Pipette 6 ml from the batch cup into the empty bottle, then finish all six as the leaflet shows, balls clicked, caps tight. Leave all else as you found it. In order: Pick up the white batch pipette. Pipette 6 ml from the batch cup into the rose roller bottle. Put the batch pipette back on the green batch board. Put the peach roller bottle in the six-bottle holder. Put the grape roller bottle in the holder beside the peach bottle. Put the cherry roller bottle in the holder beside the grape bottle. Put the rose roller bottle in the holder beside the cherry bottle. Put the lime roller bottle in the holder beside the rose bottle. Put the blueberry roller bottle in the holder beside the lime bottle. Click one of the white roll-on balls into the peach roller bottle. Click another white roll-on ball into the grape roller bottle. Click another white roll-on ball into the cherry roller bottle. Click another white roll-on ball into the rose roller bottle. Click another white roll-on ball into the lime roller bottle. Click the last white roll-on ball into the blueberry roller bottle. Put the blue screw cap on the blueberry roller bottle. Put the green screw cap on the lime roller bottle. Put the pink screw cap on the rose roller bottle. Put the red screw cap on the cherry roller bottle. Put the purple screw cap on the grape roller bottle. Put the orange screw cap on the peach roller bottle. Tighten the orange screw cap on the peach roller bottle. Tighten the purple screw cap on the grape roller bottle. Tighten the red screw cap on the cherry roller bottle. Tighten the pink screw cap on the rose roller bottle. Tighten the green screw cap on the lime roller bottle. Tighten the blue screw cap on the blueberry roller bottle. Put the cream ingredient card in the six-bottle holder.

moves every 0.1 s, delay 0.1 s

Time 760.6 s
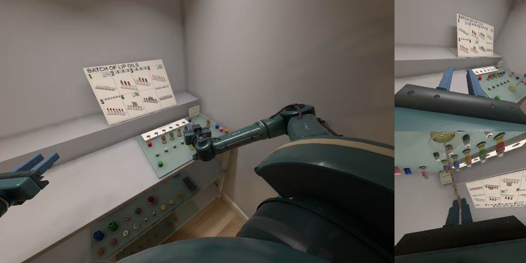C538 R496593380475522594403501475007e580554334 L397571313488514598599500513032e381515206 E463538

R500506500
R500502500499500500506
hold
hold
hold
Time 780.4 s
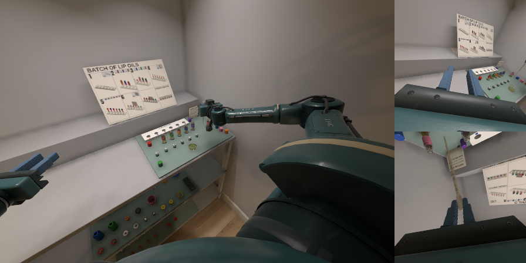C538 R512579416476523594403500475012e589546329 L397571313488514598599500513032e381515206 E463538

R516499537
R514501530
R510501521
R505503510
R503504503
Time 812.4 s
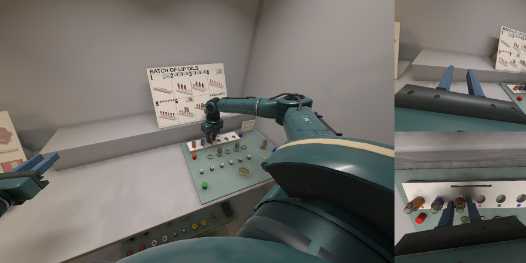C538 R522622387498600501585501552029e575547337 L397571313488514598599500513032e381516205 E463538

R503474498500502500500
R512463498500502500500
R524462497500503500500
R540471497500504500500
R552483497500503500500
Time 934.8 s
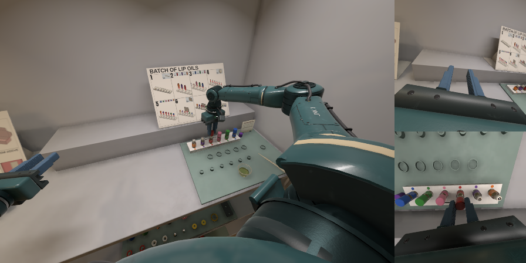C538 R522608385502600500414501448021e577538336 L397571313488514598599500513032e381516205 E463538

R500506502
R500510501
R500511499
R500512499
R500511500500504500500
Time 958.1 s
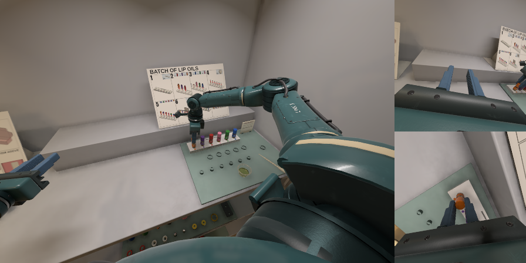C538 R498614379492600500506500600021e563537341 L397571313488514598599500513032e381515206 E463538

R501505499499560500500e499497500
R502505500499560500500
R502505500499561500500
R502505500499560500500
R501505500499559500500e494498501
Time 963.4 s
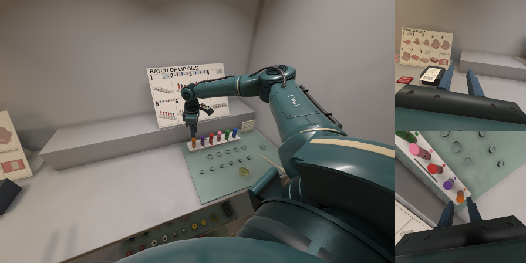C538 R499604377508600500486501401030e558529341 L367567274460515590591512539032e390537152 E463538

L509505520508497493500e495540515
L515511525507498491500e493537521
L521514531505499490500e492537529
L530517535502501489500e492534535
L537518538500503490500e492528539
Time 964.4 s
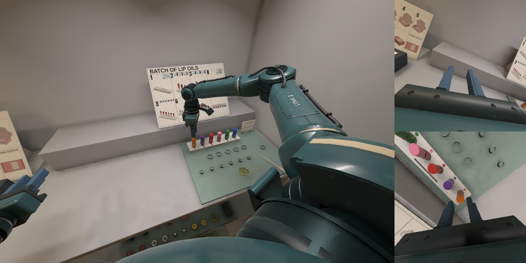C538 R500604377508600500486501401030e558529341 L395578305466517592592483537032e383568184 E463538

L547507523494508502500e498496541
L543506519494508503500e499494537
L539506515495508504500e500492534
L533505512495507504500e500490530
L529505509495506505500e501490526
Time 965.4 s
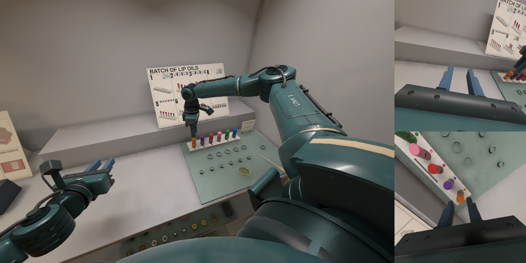C538 R499604377508600500486501401030e558529341 L430585319484530594599499517032e383562216 E463538

hold
hold
hold
R499500499
R497500499 B499499499
R494500498500499500500 B499497497
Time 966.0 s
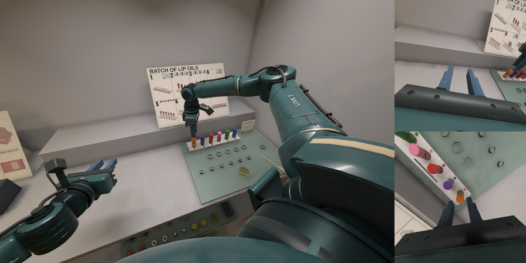C538 R499603377508600500485501401030e558529341 L432585320485531594599500516032e383561217 E463538

R493500498 L500500500500500501500 B499496496
R491500497500499500500 B499494495
R487500496500499500500 B499493495
R485500496500499500500 B498492494
R484500496500499500500 B498491493
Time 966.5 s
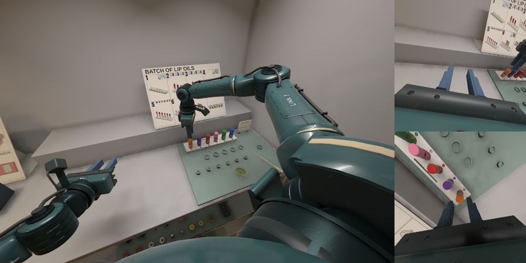C538 R494603376508600500487501401030e554529342 L431585320484531594599501516032e383561217 E463538

R482500494500498500500 B498490491
R480500493500498500500 B498489490
R478501493500498500500 B498488490
R476500492500498500500 B498487490
R475500491500498500500e479497499 B497486489
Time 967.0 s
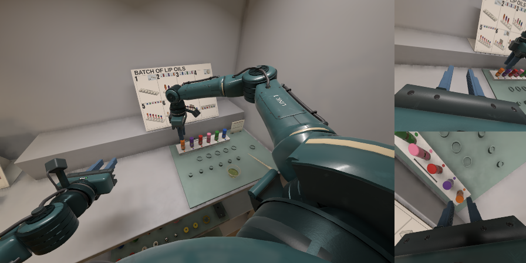C538 R484604373508600500490501400030e546529342 L431585320484531594599501516032e383561216 E463538

R474500491500497501500 B497485487
R474499491501497501500 B497485487
R473500489500497500500 B497484487
R471500488 B496484487
R471500488500498500500 B496483486
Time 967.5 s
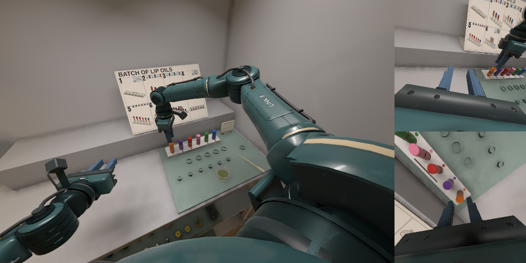C538 R470604367508600500495501400030e534529342 L431585320484531594599501516032e382561216 E463538

R470500488500497500500 B497483486
R470500488500497500500 B497483486
R470501487500497500500e474501492 B497483486
R471500487500497500500e473501491 B496483485
R471499487500497501500e474500490 B496483485
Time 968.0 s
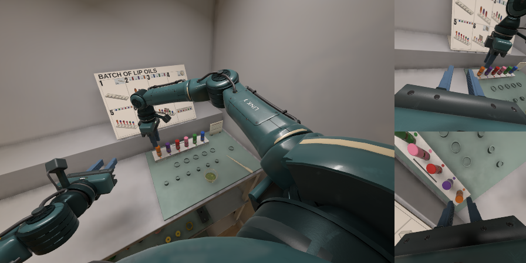C538 R454604361508600501500501400030e520531338 L431585320484531594599501516032e382561216 E463538

R472500486500497501500e475502490 B497483486
R473500487501497500500e477505489 B497484487
R473500487e475507488 B497484487
R475501487500498500500e476505487 B497485487
R475500487500497500500 B497485488
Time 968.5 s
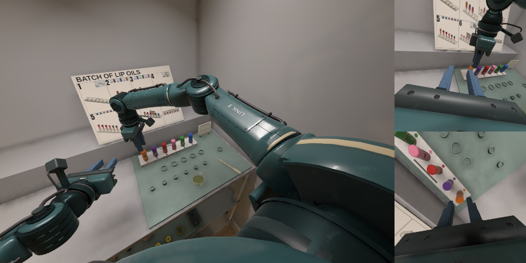C538 R440604354508600501505501400030e506533333 L431585320484531594599501516032e382562216 E463538

R477501488500497500500 B497486489
R478500488 B497487489
R481499489500498501500 B498488490
R482500490 B498489491
R483500491500498500500 B498490492
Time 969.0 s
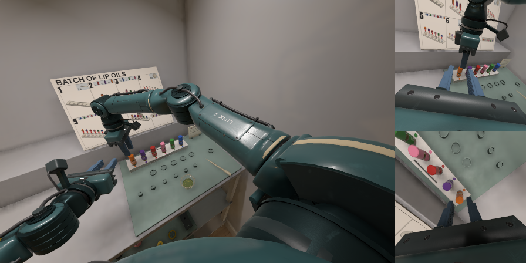C538 R428604347507600501509501400030e495536325 L431585320484531594599501516032e383562216 E463538

R485500491 B498491492
R487500492501499500500 B499492493
R490500495501499500500 B499493494
R491500495500499500500 B499494496
R493500496 B499496497
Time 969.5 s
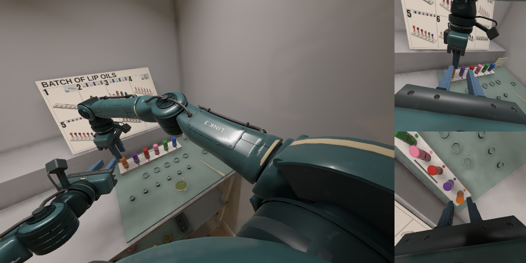C538 R422604344507600502511501401030e488539318 L431585320484531594599501516032e383562216 E463538

R496500497 B499497498
R498500499
R499500500
hold
hold
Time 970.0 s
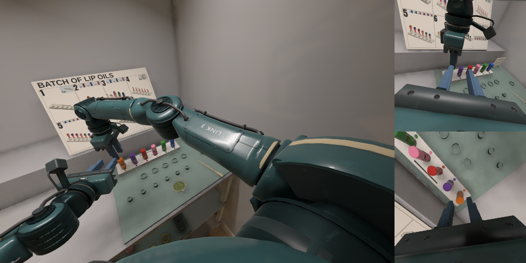C538 R420604343507600502511501401030e486540316 L431585320484531594599501516032e383562217 E463538

hold
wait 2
R500499500e500501501 L500499500e499501501
Re501503501 Le499503501
Re501505501 Le498505501
Re501507501 Le498506501
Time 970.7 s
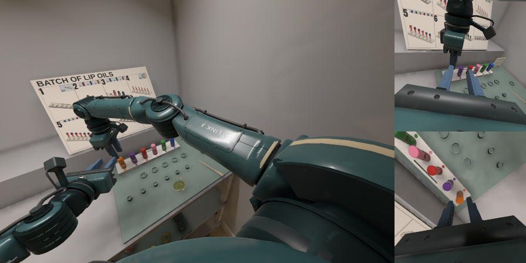C538 R420602343507600502511501401030e486539316 L431583320484531594599501516032e383561217 E463538

Re501509501 Le498507502
Re501508500 Le498507502
Re500509499 Le498508502
Re500510499 Le498508502
Re500511498 Le498508502
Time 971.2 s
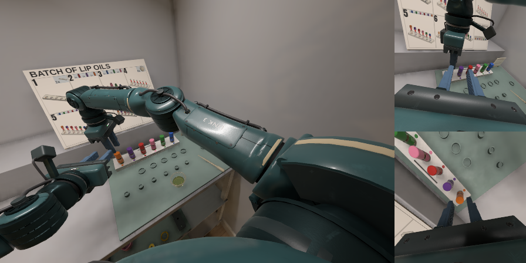C538 R420593343507600502511501401030e487534316 L431574320484531594599501516032e382555218 E463538

Re499510498 Le498507502
R500500500e499508498 L500500500e499506501
Re499506498 L500500500e499504501
R500501500 Le500502501
hold
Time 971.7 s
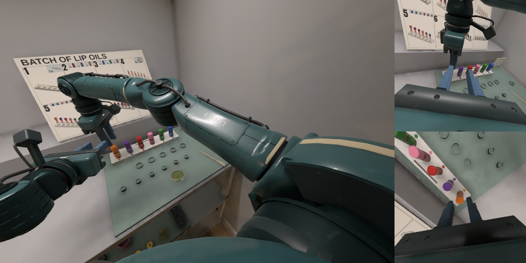C538 R420584343507600502511501401030e486529315 L431565320484531594599501516032e381550219 E463538

hold
hold
hold
hold
R499499500500485500504 L497513500
R499497501500469500500 L494526500
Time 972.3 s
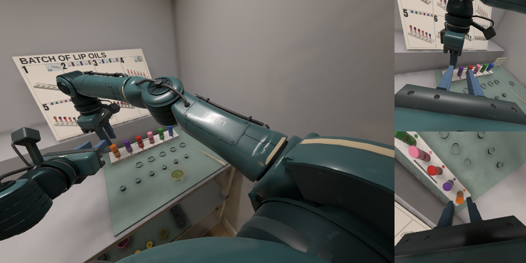C538 R420584343507600502511501401030e486529315 L431565320484531594599501516032e381549219 E463538

R499497501500454501500 L491539500
R500497502499445501500 L489546502
R500497501499442500500 L489547504
R499497500499441500500e506496505 L489543507500499500500
R499498500499440500500 L491534514
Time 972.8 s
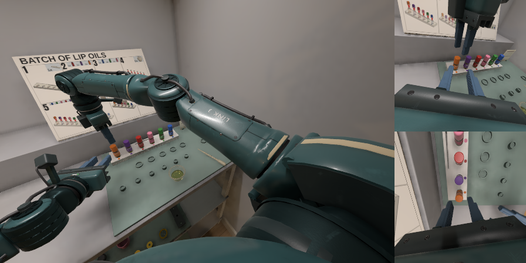C538 R420582343503600506580501441034e489528318 L427584321484531594599501516032e382560215 E463538

R499499500499439500500 L493526520
R499502500499440500500 L494517523
R499504501499441500500e503501503 L496511521
R499504500499440500500 L498505513
R499503500499440500500 L499502504
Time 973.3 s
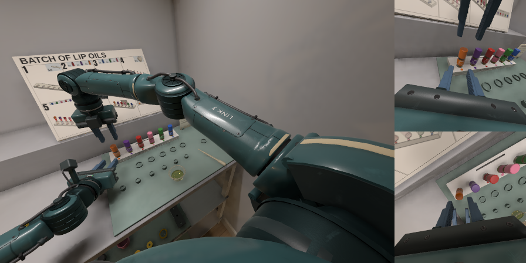C538 R419582344497600504590501543034e491528320 L423597330484531594599501517032e386567220 E463538

R499503499500440499500
R499503500500440499500 L500500500
R499503500500440499500e498502497
R500504500500440499500
R500503500500440499500
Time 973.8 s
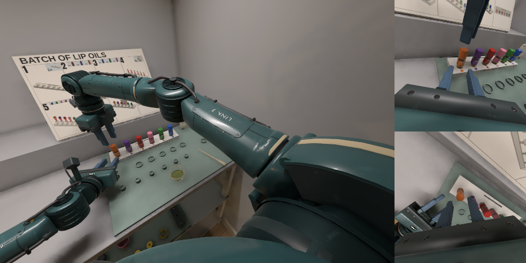C538 R418584344496600499504501600034e491531320 L423597331483531593599501517032e386567220 E463538

R500504499500440499500
R499503500501440500500
R499503500501441500500e497501498
R500504500501450499500
R500503500501460500500
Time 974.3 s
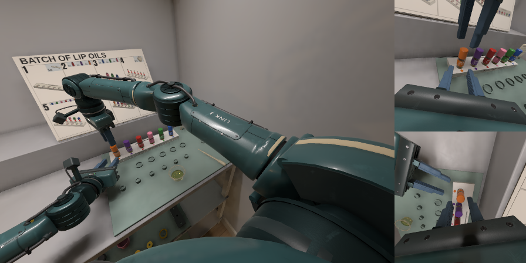C538 R418586343500600498414501551034e489533319 L423598331483531593599501517032e386567220 E463538

R500504500500477500500
R500503500
R500502500500499500500
hold
hold
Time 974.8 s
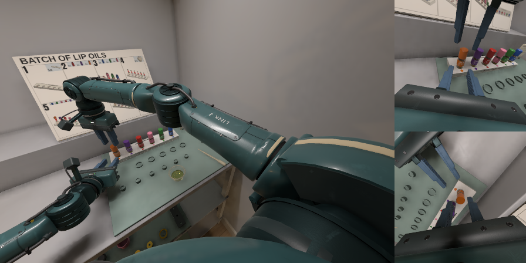C538 R418587343501600498401501515034e489534319 L423598331483531594599501517032e386567220 E463538

hold
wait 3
R499500500
hold
hold
hold
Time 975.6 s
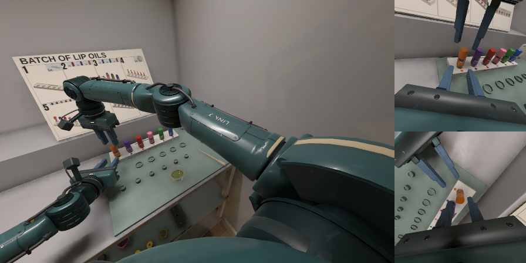C538 R418587343501600498401501515034e489534319 L423598331483531593599501517032e386567220 E463538

R500507500 L498503510
R499513500500499500500 L496506520
R499517501 L495507525500501500500
R499515500 L495506523
R500509499 L496505518
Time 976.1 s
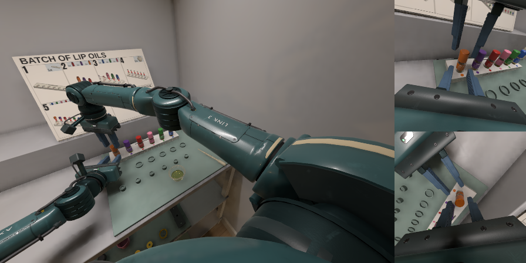C538 R417592343501600498401501515034e489536318 L422600338484531594599501517032e388568225 E463538

R500503499500499500479 L498504514500500500481
L499502508
hold
hold
hold
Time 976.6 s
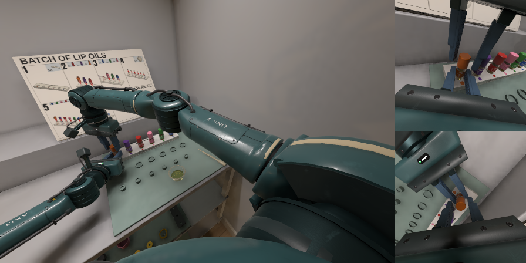C538 R417594343501600498401501514034e489537319 L421601344484531594599501516021e390568229 E463538

hold
hold
hold
R500500500500504500500
R500500500500521500500
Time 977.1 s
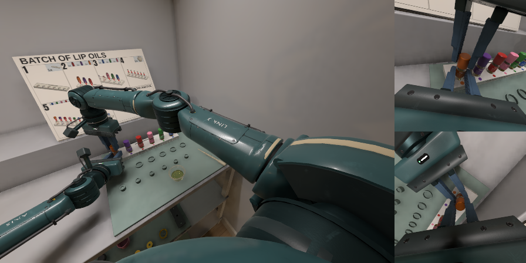C538 R417594343501600498401501514021e489537319 L421601344484531594599501516021e390568229 E463538

R500500500500539500500e498496499
R500500500500549500500
R501501500500551499500
R501501500500551500500
R501501500500552500500
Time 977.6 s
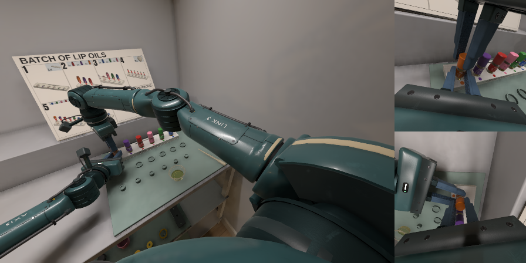C538 R417594343499600498430501571021e488536318 L421601344485531594599501516021e390568229 E463538

R502501500499552500500
R502500500499551499500e500499499
R502500500500551499500 L498500501500499499500
R501500499500551499500
R501501499499551500500
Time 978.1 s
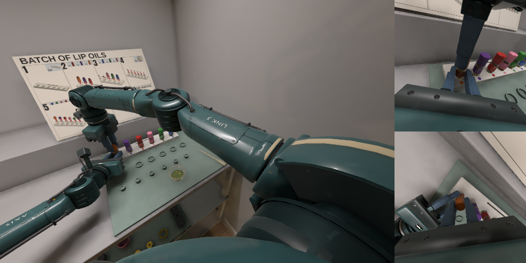C538 R417594344498600500515501599021e489536319 L421601344485531594599501516021e390568229 E463538

R501501499499551500500e501497500
R501500499499552500500 L498500501
R501500498499551499500
R501500498499552500500
R501500499500549500500
